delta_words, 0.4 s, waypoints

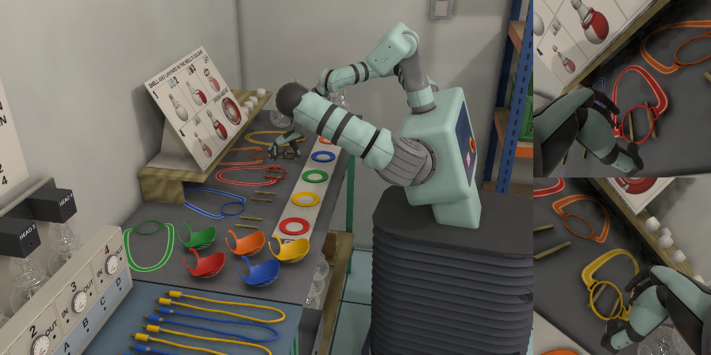R 102 741 1795, 0 100 0, -96 0 29, 32, tips 13 9 92, 13 70 92, 6 36 62. L 22 741 1515, -4 100 0, 99 4 13, 32, tips 13 -8 92, 13 -69 92, 5 -36 62. Base. Camera 1596, -2 47 88, 100 5 0

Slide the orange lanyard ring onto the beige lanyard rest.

R left 26 up 33 near 22 tipnear 1 ccw 5 tipleft 2 close 20t502515499i502489499m500500500 L left 19 up 45 near 45 tipaway 1 cw 14 tipright 4 close 21t502484499i501513499m500499499 B500500500
